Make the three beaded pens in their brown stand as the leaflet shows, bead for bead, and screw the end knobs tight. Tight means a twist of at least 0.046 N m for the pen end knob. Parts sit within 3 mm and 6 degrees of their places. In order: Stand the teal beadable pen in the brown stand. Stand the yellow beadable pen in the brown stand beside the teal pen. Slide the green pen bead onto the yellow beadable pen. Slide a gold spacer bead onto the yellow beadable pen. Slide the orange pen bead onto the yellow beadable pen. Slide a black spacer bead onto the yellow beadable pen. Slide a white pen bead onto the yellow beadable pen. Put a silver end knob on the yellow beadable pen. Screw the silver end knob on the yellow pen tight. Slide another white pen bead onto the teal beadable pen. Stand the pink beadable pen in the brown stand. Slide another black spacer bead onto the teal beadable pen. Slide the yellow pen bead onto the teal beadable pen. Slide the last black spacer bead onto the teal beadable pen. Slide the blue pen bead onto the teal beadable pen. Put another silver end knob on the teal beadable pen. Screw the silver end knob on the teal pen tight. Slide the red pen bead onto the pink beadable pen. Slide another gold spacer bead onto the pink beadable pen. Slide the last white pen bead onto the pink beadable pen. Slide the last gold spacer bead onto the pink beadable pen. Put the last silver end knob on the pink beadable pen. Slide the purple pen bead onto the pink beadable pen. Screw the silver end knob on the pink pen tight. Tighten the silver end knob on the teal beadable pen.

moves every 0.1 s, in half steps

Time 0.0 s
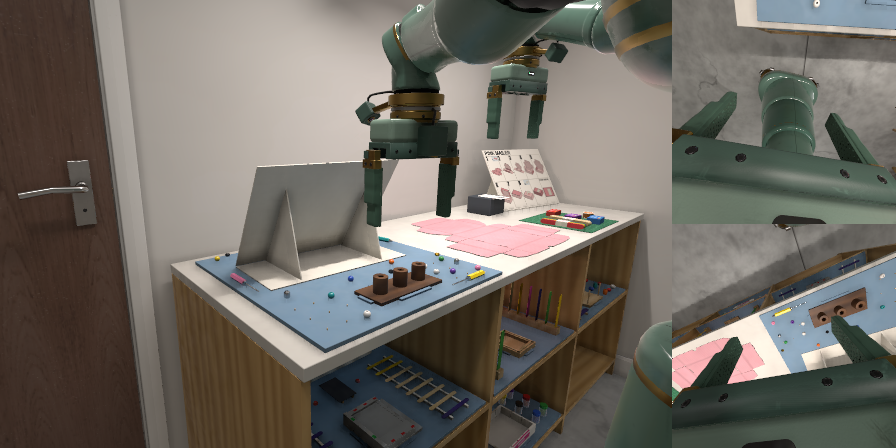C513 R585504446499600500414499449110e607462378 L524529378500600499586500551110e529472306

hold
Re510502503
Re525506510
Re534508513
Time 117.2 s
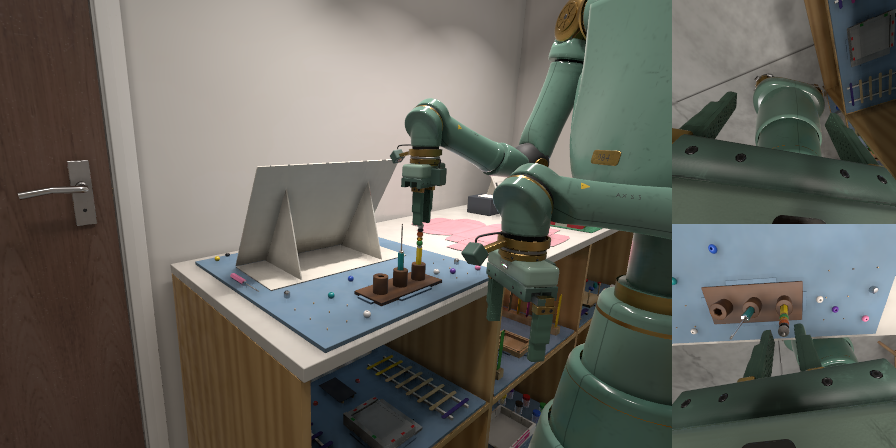C513 R548549461501600500563500577026e612517481 L567577384501600500489501599110e635519359

R509480507
R516480516
R527486529500502500500
R540498541
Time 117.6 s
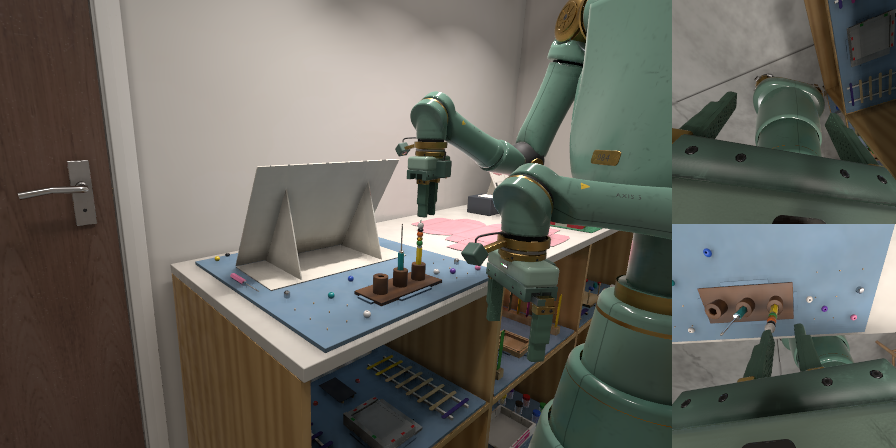C513 R553546465500600500564500577026e613516489 L567577384501600500489500599110e635519359

R550514552499506498500
R554530557499510498500
R554542557500514500500
R554548557502514499500
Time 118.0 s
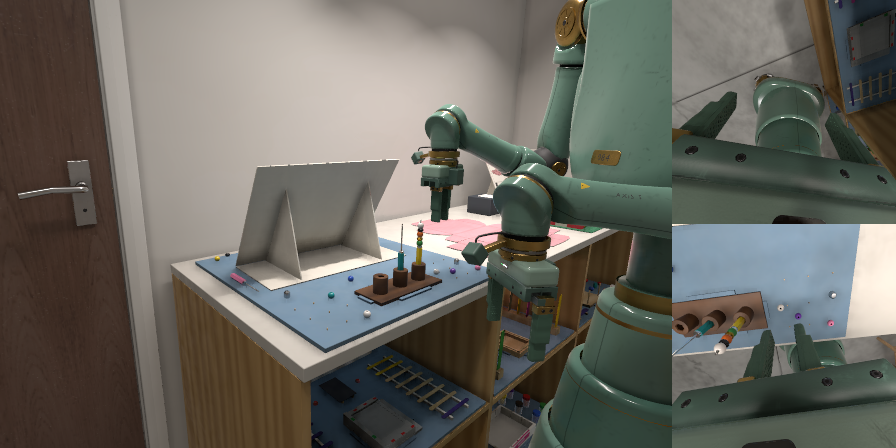C513 R564553477500600500570500572026e628519490 L567577384501600500489500599110e635519359

R555554555502514499500e578504468
R554558551502512499500
R550566546502510499500
R543570538
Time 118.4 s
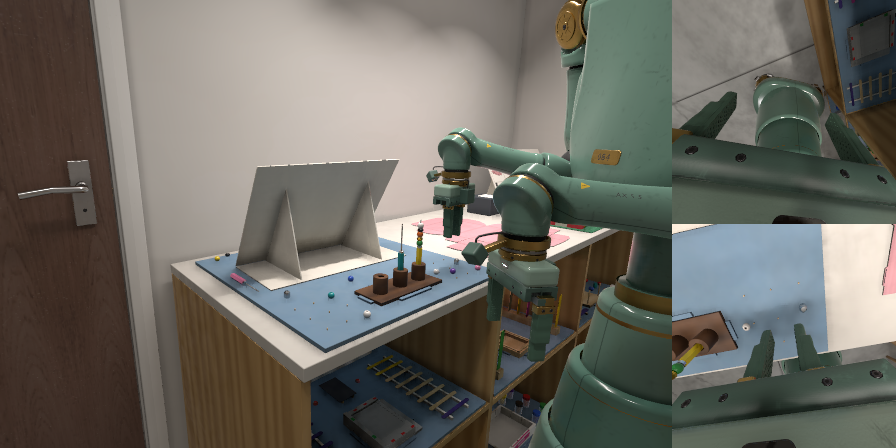C513 R575566488501600500575499566026e644519482 L567577384501600500489501599110e635519359

R534566530
R525558523
R518546515
R512532509
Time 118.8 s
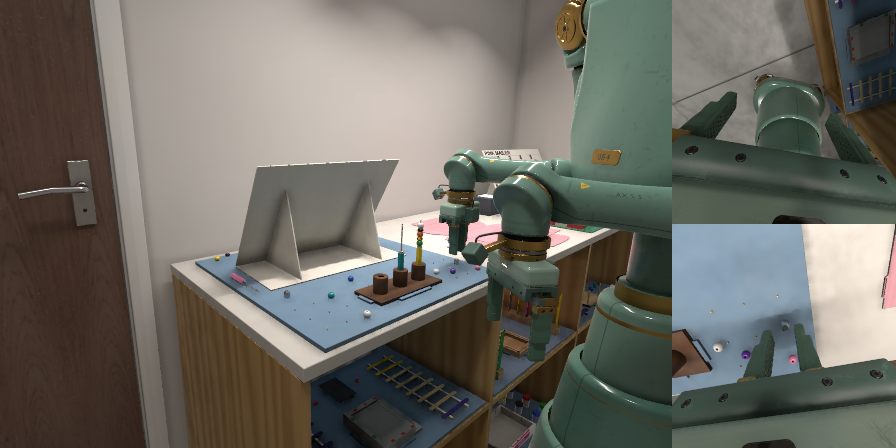C513 R580578492501600500575499566026e649519476 L567577384501600500489501599110e635519359

R505522502
R502516499
R498514501e500500506
R498514501
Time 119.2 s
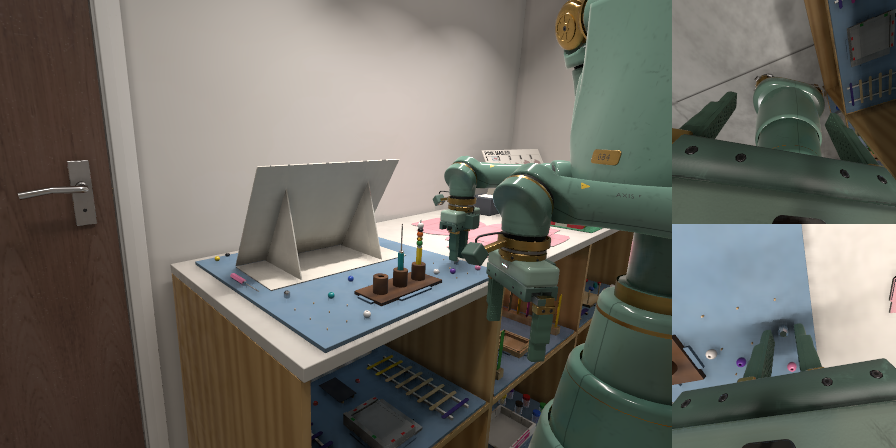C513 R580582493501600501575499566026e649519475 L567577383501600500489500599110e635519359

R501510502
R500504500e501500504
R500502500
hold
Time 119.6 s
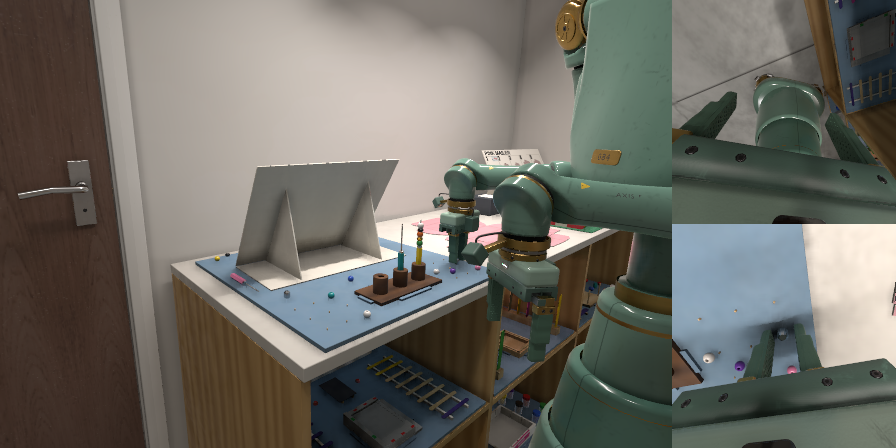C513 R580583493501600501575499566026e649519476 L567577384501600500489501599110e635519359

hold
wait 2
R499502498500500500496
hold
R499502498
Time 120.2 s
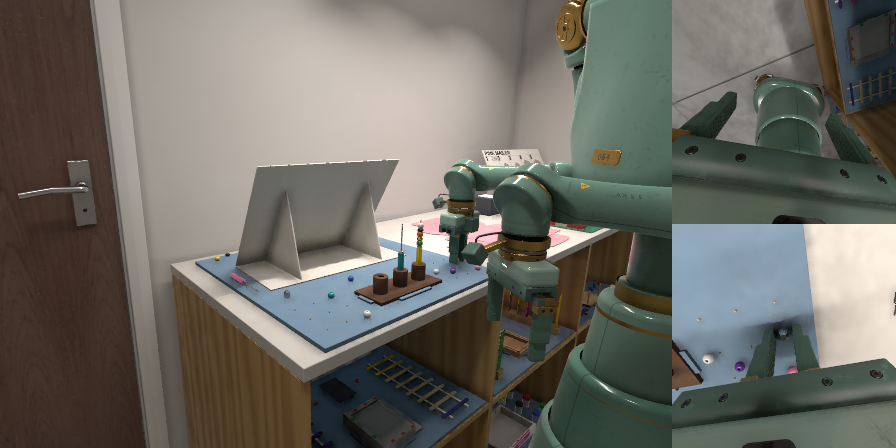C513 R580583493501600501575499566022e648519476 L567577384501600500489501599110e635519359

R499502498
R500502500
hold
hold
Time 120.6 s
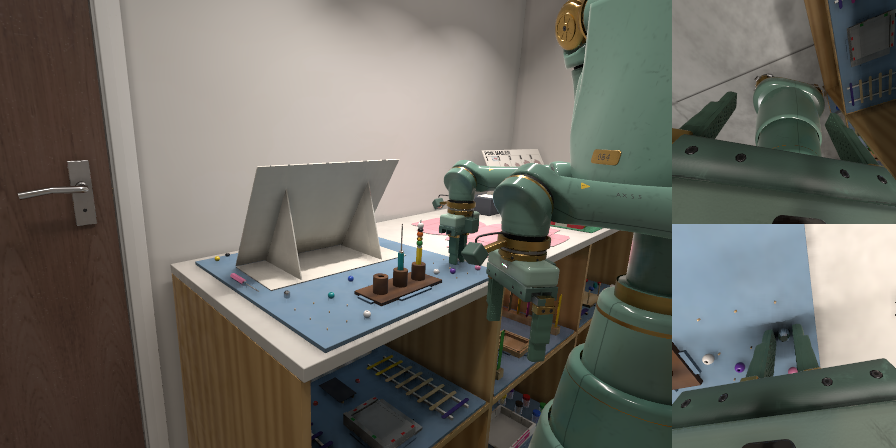C513 R580584492501600501575499566022e648519475 L567577384501600500489501599110e635519359

R500500500500500500497
R500500500500500500497
R500498500500500500497
hold
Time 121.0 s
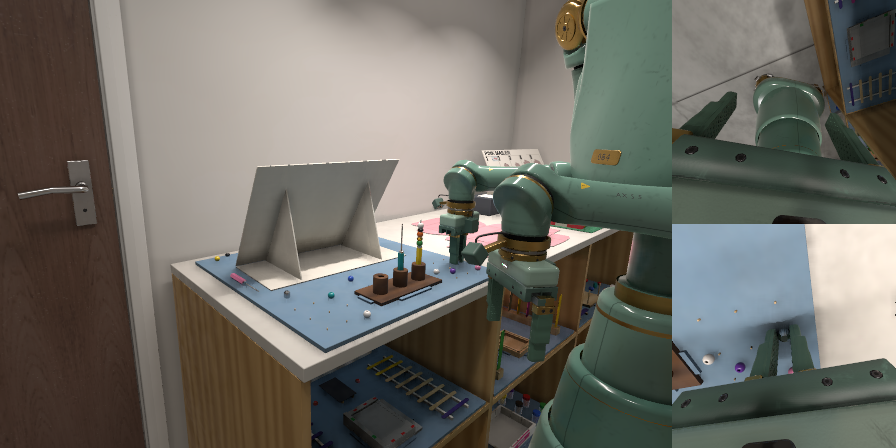C513 R580583492501600501575499566016e648519475 L567577384501600500489501599110e635519359

R500500500500500500497
hold
R500500500500500500497
hold
R500500500500500500497
R502500499500500500497
hold
hold
R500500500
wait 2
R500496500
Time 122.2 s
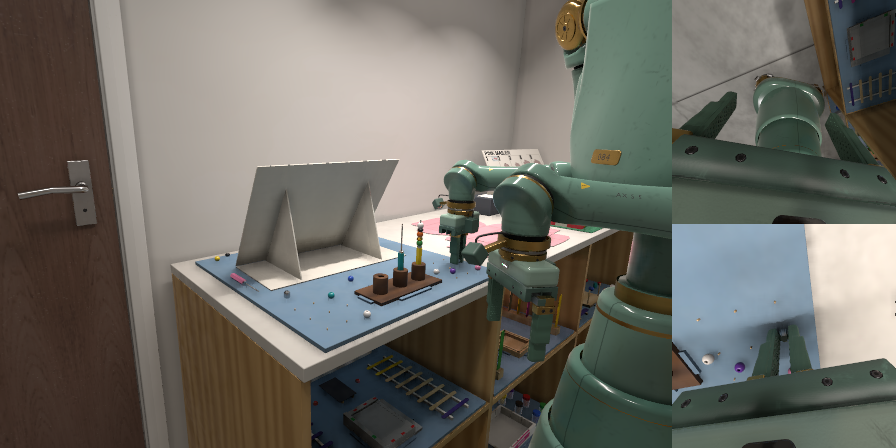C513 R580584492501600501575499566012e648519475 L567577384501600500489501599110e635519359

R500492500
R499486498500498500500
R496478495500494500500
R493472492500486500500
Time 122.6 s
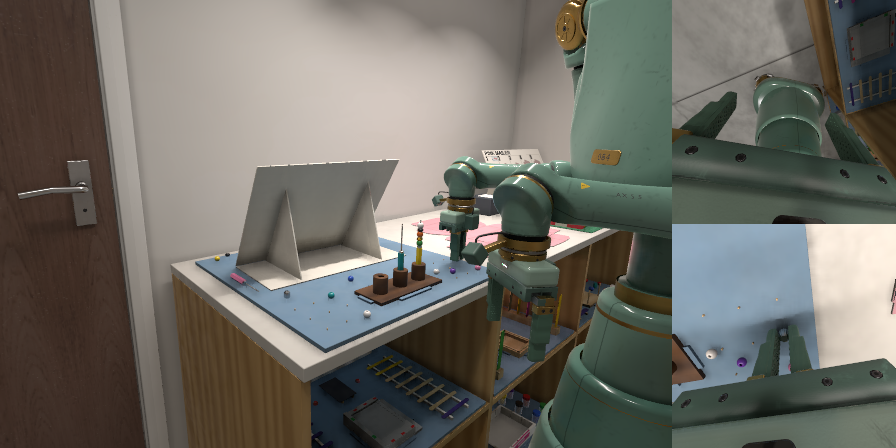C513 R580581492501600501574499567012e649519476 L567577384501600500489501599110e635519359

R490468489500480500500
R485466486498472501500
R481464483498468501500
R481464481500466500500
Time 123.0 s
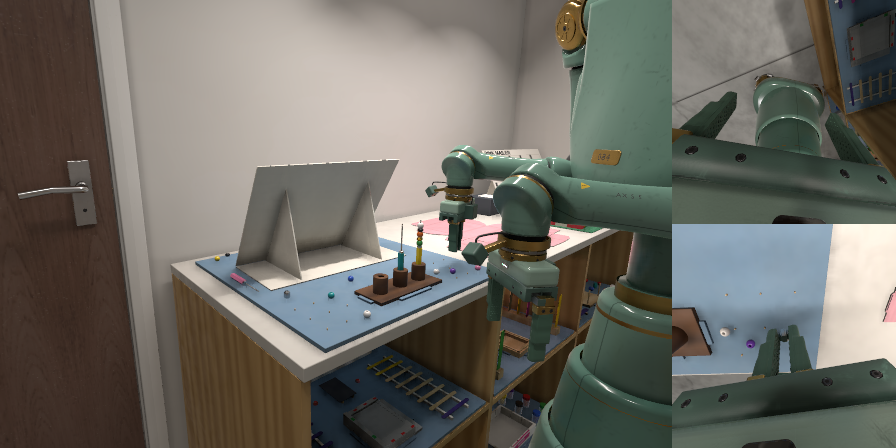C513 R576573489500600500559499580012e647519483 L567577384501600500489501599110e635519359

R478466480500466500500
R478464480498464501500e472498548
R478464480497464499500
R480464479499464498500
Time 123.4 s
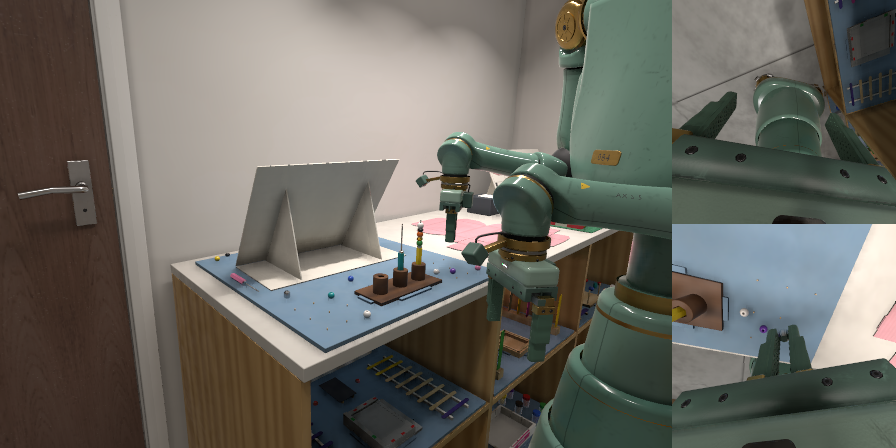C513 R571566485500600500536499593012e642518492 L567577384501600500489501599110e635519359

R480466479500464500500
R480466479498464501500
R477466478498466501500
R477468478500466500500
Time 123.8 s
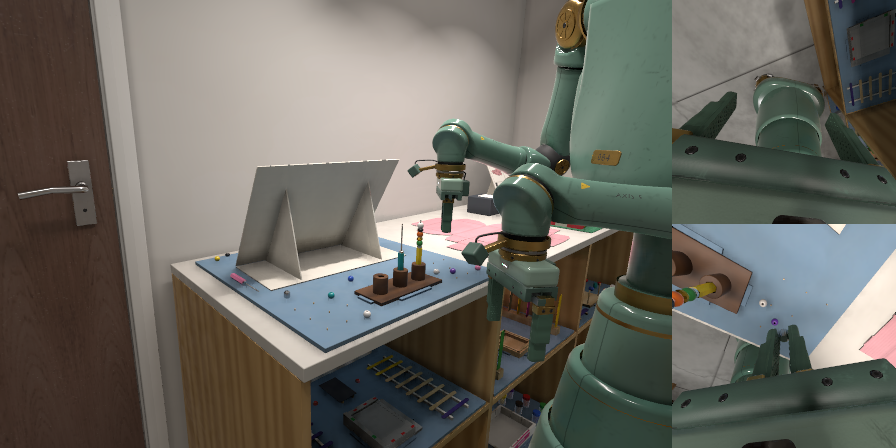C513 R567558481500600501510499599012e634517500 L567577384501600500489501599110e635519359

R477470478500464500500
R477470476500464500500
R477468476500464500500
R477468476497464499500
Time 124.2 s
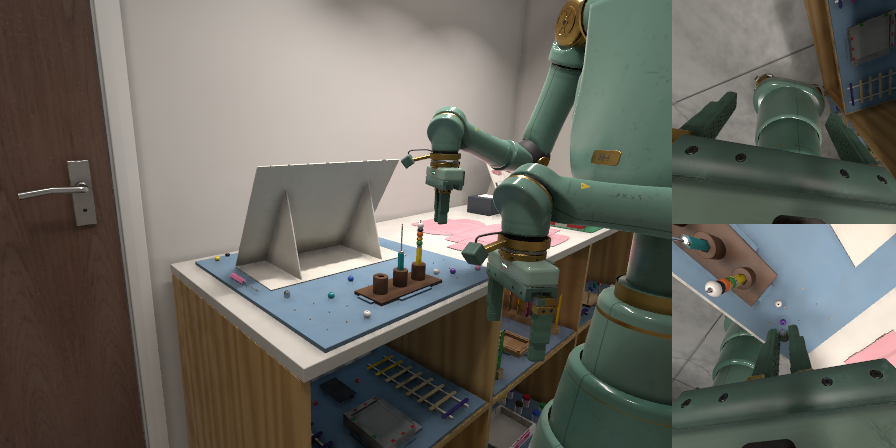C513 R561552476500600501483499599012e624514506 L567577384501600500489501599110e635519359

R475470477497466499500
R475472477500468500500
R476474475500470500500
R475476473500474500500
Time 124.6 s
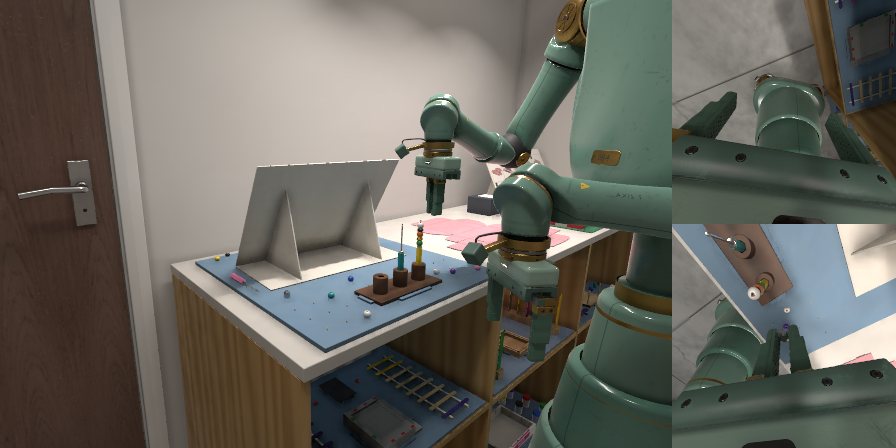C513 R555546471500600501460499592012e613510508 L567577384501600500489501599110e635519359

R474480473498478501500
R472488474498486501500
R474496473500492500500
R479500476
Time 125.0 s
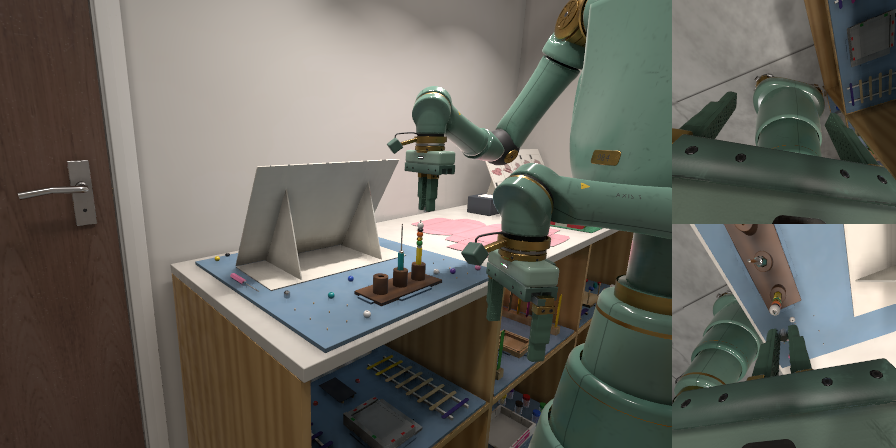C513 R550543466500600501450499586012e605509505 L567577384501600500489501599110e635519359

R483500481
R489498487
R494500494
hold
